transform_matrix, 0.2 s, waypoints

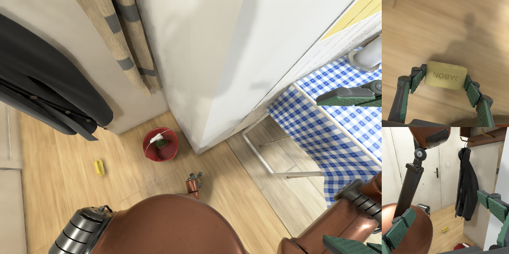R 452 -120 1103, -16 98 -7, 96 17 24, 138. L 390 -34 43, 12 -11 -99, -64 -77 1, 86. Head 15 69. Camera 408 14 1239, 35 10 -93, 26 -96 0
right matrix: -0.245 0.956 -0.162 0.452 0.028 0.174 0.984 -0.120 0.969 0.237 -0.069 1.103; gripper: 0.138
left matrix: 0.762 -0.637 0.119 0.390 -0.628 -0.771 -0.107 -0.034 0.160 0.007 -0.987 0.043; gripper: 0.086
head: 0.266 1.200

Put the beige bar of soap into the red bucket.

right matrix: -0.245 0.956 -0.162 0.452 0.028 0.174 0.984 -0.120 0.969 0.237 -0.070 1.103
left matrix: 0.744 -0.657 0.121 0.400 -0.651 -0.753 -0.095 -0.028 0.153 -0.008 -0.988 0.075; gripper: 0.077
